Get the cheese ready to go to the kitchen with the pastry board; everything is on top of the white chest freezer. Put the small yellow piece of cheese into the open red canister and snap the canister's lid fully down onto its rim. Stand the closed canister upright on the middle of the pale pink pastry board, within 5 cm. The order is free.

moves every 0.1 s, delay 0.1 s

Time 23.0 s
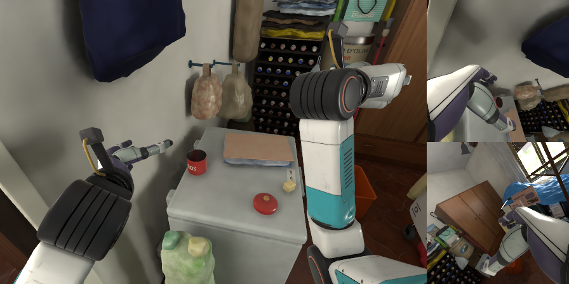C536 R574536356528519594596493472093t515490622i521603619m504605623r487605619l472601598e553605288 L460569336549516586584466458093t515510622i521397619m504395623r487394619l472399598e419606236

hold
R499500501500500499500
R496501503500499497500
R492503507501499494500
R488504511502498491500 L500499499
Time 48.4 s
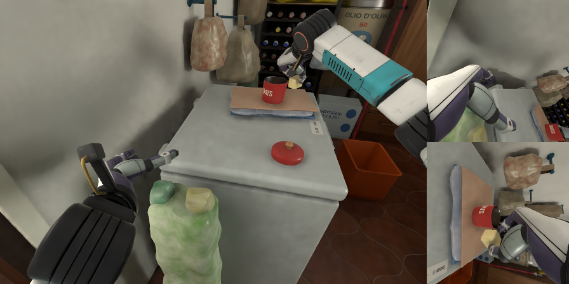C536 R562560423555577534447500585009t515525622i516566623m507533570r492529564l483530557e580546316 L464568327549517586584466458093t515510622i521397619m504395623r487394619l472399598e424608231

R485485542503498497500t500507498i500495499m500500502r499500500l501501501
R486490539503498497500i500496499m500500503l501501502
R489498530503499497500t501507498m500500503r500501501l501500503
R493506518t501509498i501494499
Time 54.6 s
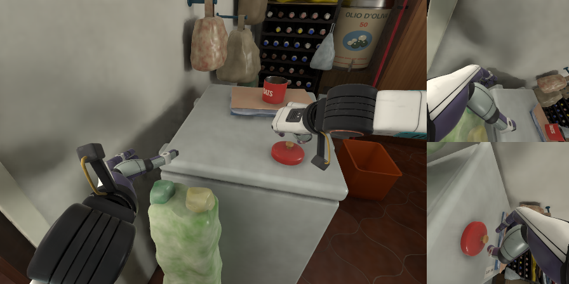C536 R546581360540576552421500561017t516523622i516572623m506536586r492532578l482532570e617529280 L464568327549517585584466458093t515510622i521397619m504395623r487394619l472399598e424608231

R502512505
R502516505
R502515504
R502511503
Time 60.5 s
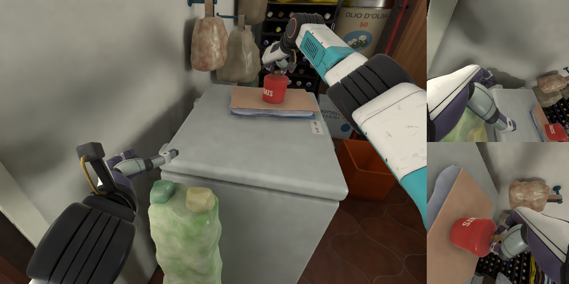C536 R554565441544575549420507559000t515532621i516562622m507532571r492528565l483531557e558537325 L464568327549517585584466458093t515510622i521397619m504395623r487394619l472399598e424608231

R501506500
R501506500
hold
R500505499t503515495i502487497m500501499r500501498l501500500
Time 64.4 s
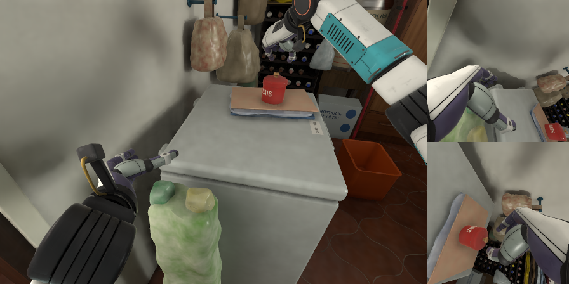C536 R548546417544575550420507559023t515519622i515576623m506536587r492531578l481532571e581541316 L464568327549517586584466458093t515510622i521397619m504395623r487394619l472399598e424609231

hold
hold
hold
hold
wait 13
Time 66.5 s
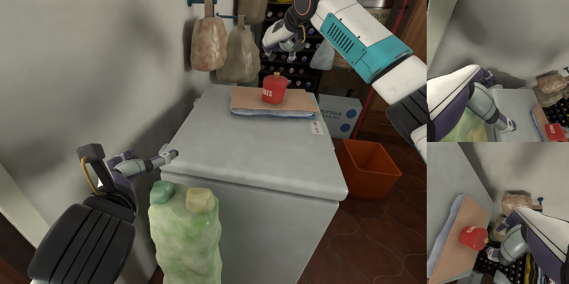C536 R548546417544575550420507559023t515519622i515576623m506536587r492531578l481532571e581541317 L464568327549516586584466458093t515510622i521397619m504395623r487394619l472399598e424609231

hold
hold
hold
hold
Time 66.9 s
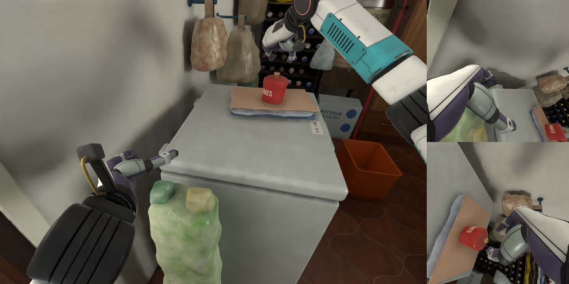C536 R548546417544575549420507559023t515519622i515576623m506536587r492531578l481532571e581541316 L464568327549516586584466458093t515510622i521397619m504395623r487394619l472399598e424609231

hold
hold
hold
hold
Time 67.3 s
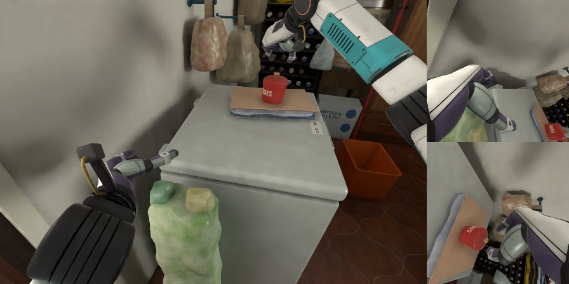C536 R548546417544575549420507559023t515519622i515576623m506536587r492531578l481532571e581541316 L464568327549516586584466458093t515510622i521397619m504395623r487394619l472399598e424609231

hold
hold
hold
hold
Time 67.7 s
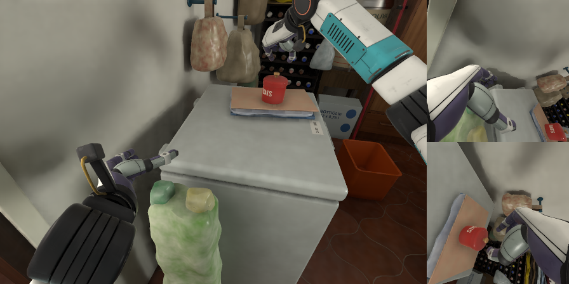C536 R548546417544575549420507559023t515519622i515576623m506536587r492531578l481532571e581541316 L464568327549516586584466458093t515510622i521397619m504395623r487394619l472399598e424609231

hold
hold
hold
hold
hold
hold
hold
hold
hold
hold
hold
hold
hold
hold
hold
hold
hold
R500499500
R499500501 L499500500
R498499500
hold
hold
hold
R502500499
hold
R501499499
hold
R500499500
hold
hold
hold
hold
hold
hold
hold
hold
hold
hold
hold
hold
hold
hold
hold
hold
hold
hold
hold
hold
hold
hold
hold
hold
hold
hold
hold
L500499499
hold
hold
hold
hold
hold
hold
R500499499
hold
hold
R500500500
hold
hold
hold
hold
hold
hold
hold
hold
hold
hold
hold
hold
hold
hold
hold
hold
hold
hold
R500500500 L500500500
R499499500 L499500500
R499499500
hold
hold
hold
L501499499
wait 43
R500499499
done
